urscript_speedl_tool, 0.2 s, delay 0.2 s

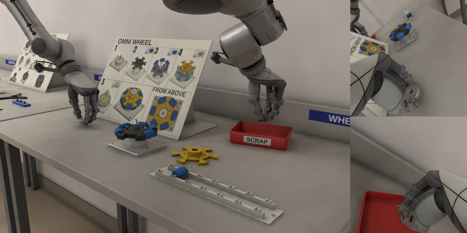R 238 238 879, 6 100 4, 82 -8 57, 14, tips 16 36 133, 25 67 135, 6 65 134, -12 47 60. L -288 289 1033, 0 100 0, -83 0 56, 21, tips 15 -31 134, 26 -71 135, 7 -67 134, -11 -46 60. Camera 1114, 0 26 96, 100 0 0

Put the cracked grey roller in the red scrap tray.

speedl(in_tool([0.001, -0.005, 0.100, 0.00, 0.00, 0.00]), a=5) # right
rq_move(255) # right
set_thumb([0.000, -0.005, 0.000]) # right
set_index([0.000, 0.000, 0.000]) # right
set_middle([0.000, 0.000, 0.000]) # right
set_ring([0.000, 0.000, 0.000]) # right
speedl(in_tool([0.000, 0.000, 0.000, 0.00, 0.00, 0.00]), a=5) # left
rq_move(241) # left
set_thumb([0.000, -0.005, 0.000]) # left
set_index([0.000, 0.000, 0.000]) # left
set_middle([0.000, 0.000, 0.000]) # left
set_ring([0.000, 0.000, 0.000]) # left
